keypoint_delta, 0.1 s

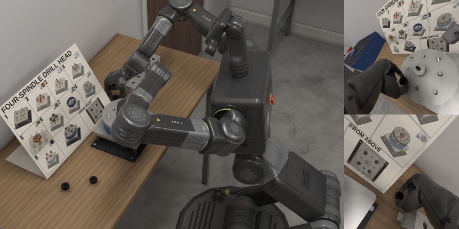R -232 1371 1568, 0 100 0, -92 0 39, 12, tips 15 28 124, 15 64 125, 6 45 63, -10 43 56, -22 41 51. L -153 1262 1309, 0 100 0, 96 0 29, 14, tips 16 -27 124, 15 -67 125, 6 -44 69, -10 -41 62, -21 -41 56. Camera 1391, 0 68 73, 100 0 0

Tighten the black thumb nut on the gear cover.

R500500500489500505511500496t501510498i502491498m500500500r500500500l501499501 L500500500486500496513500504t498488498i501512498m500500500r500500500l499500500
